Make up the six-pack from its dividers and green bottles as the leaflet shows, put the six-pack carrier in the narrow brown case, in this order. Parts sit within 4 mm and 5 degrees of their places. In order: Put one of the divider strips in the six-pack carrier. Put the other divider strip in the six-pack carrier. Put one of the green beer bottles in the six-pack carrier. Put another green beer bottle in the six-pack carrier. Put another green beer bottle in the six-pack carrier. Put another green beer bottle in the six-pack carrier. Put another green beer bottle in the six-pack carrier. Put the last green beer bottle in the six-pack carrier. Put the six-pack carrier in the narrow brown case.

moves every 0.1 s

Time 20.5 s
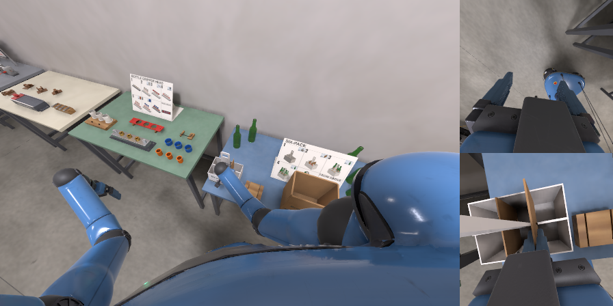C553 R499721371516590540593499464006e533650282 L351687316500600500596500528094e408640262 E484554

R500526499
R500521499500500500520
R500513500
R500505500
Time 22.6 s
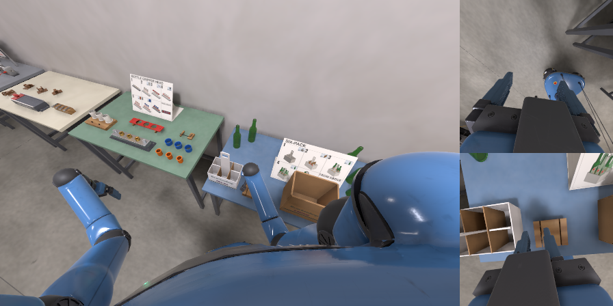C553 R534706359511592537595501469030e547654261 L350687316500600500596500528094e408640263 E484554

R550490490498498500500
R549485492
R547479492499499500500
R545475491498498500503
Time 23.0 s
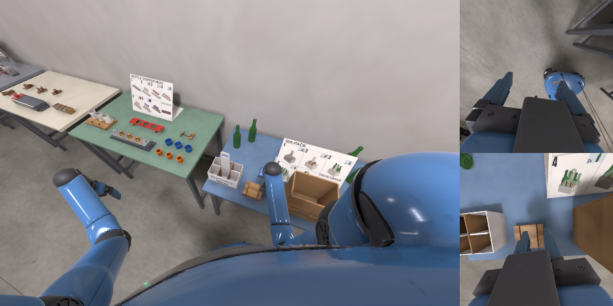C553 R555699355509593535596501472030e548654255 L351687316500600500596500528094e408640262 E484554

R542471488498498499500
R538468484498498499504
R536467481498498500500
R537469480498499500500
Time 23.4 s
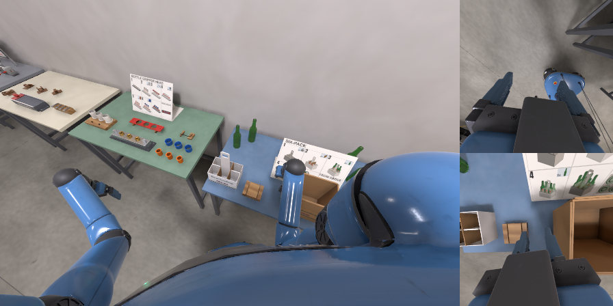C553 R572685348508594533597501475034e547654254 L351687316500600500596500528094e408640262 E484554

R541476481498499500500
R545483483497498500500
R549491486497498500500
R551498488498498500503
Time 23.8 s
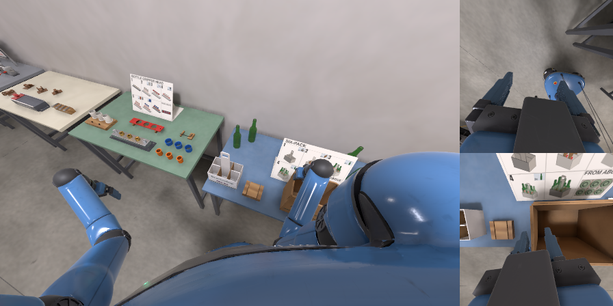C553 R592679340506595531598501478034e548654259 L351687316500600500596500528094e408640263 E484554

R552501490498499500500
R552501490498499500504
R552501489498498500500
R552501489497498500500
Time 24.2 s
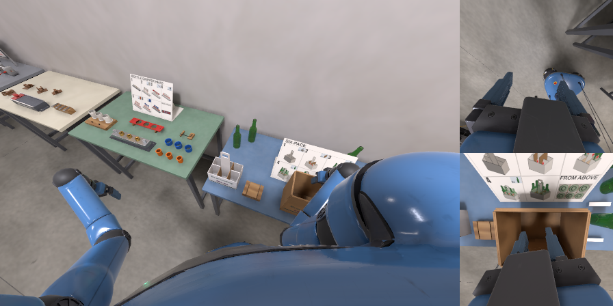C553 R614679335505596529598501481038e556653267 L351687316500600500596500528094e408640262 E484554

R553501490
R552501490498499499500
R552502489498498499503
R552501489498498500500
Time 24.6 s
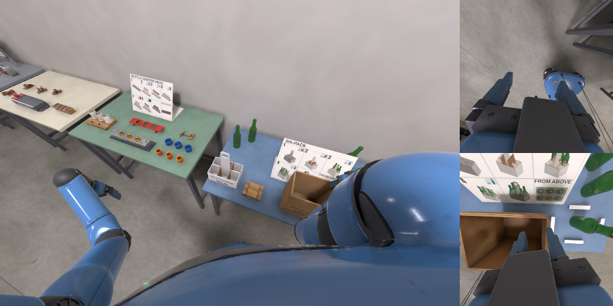C553 R637680330504596526599500484041e570650273 L351687316500600500596500528094e408640262 E484554

R552501489498499500500
R551501489498499500500
R551501489498498500500
R551501487498498499500
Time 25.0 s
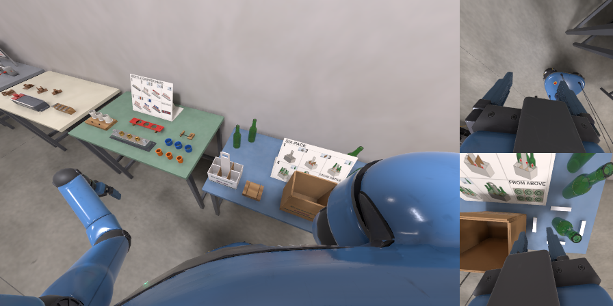C553 R660681325502597524599501487041e586644277 L351687316500600500596500528094e408640262 E484554

R549503481498498499503
R544504477498498500500
R534505477498499500500
R523504480
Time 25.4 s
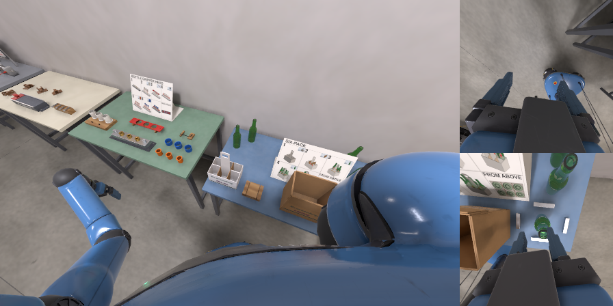C553 R676683317501598522599501489044e600635277 L350687316500600500596500528094e408640262 E484554

R511502489499500499500
R503500497
hold
hold
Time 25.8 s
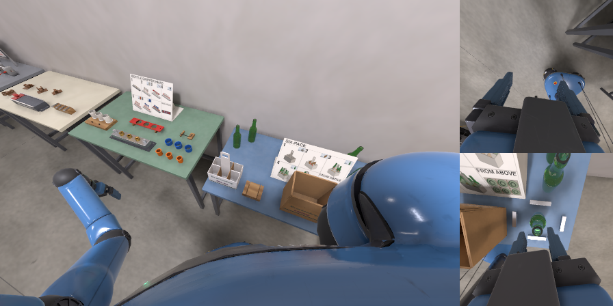C553 R679683314502598521599500489044e602634277 L351687316500600500596500528094e408640262 E484554

hold
hold
R501512502
R501522504
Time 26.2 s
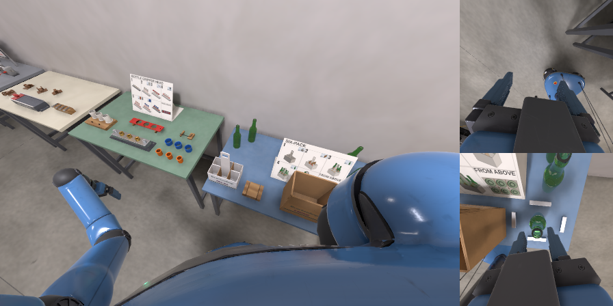C553 R679687315502598521599501489044e602634277 L351687316500600500596500528094e408640263 E484554

R500523504
R500518502500500499460
R500511500500500499460
R500504499500500500460
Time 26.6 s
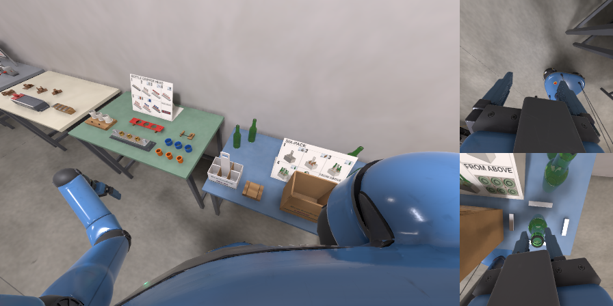C553 R679694315502598521599500489028e602634277 L351687316500600500596500528094e408640262 E484554

R500501499500500500466
hold
hold
hold
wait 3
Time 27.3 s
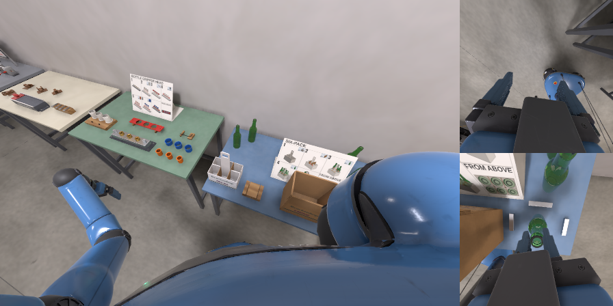C553 R679694315502598521599500489027e602634277 L351687316500600500596500528094e408640262 E484554

R500485500
R500469502
R503455509
R503450517
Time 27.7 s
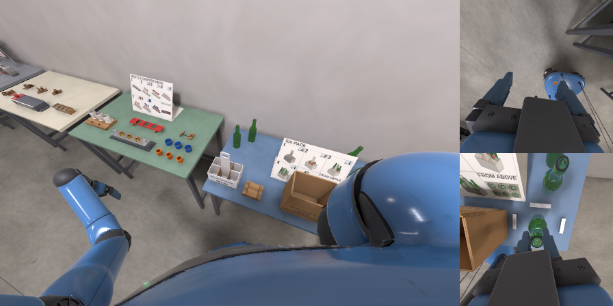C553 R680679318502598520599500489027e603633278 L350686316500600500596500528094e408640263 E484554

R504449524500500501500
R505451527
R506452529
R506453529
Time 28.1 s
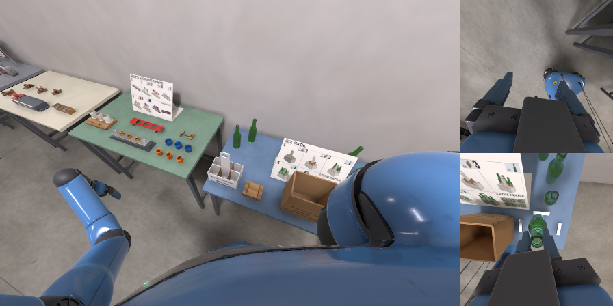C553 R682658330501598520599501489027e610624285 L350687316500600500596500528094e408640262 E484554

R506452529501501501500
R506452528
R505452528
R505453529
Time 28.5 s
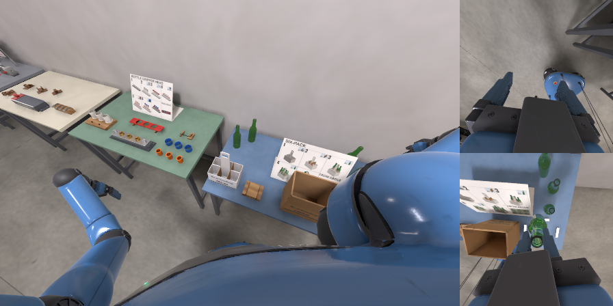C553 R684638342500598521599502488027e617610294 L350687316500600500596500528094e408640262 E484554

R502455532500500500500
R498459535
R488468539500501501500
R477479542
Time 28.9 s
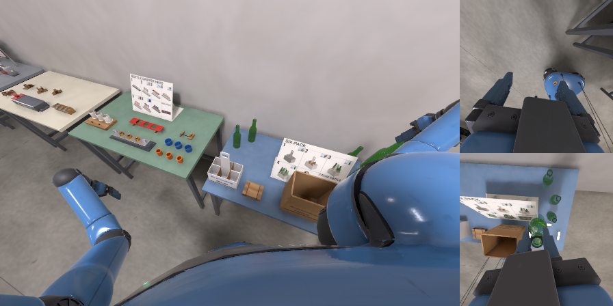C553 R683623356499598520599504487027e620595304 L350686316500600500596500528094e408640262 E484554

R470487544
R467491543
R465494542501500501500
R464495541
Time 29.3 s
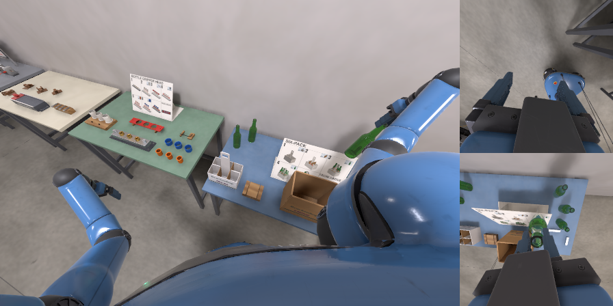C553 R667619378498598521599504487027e613592315 L351687316500600500596500528094e408640262 E484554

R462496539500501501500
R460496537
R459497536500500501500
R458498535
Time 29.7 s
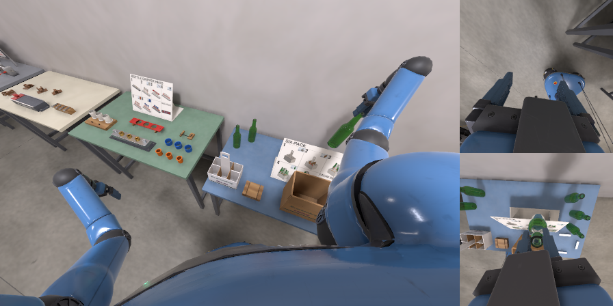C553 R651618393498598520599505486027e604591324 L350687316500600500596500528094e408640262 E484554

R456499533500500501500
R455499531
R454500528500501501500
R451501525
